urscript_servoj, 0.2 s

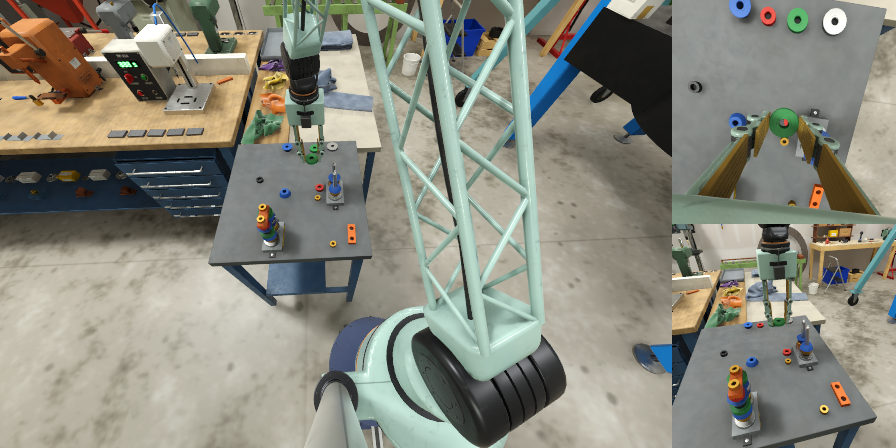R joints -21 41 105 0 33 21, 747 269 167, 2 1 -100, 0 -100 -1, 50. Torso joints 260. Camera 47 206 793, 51 -3 -86, -5 -100 0
servoj([-0.3591, 0.7126, 1.8372, 0.0005, 0.5693, 0.3590])
rq_move(182)
set_torso([0.260])

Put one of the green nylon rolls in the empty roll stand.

servoj([-0.3457, 0.6460, 1.8689, -0.0018, 0.6253, 0.3480])
rq_move(194)
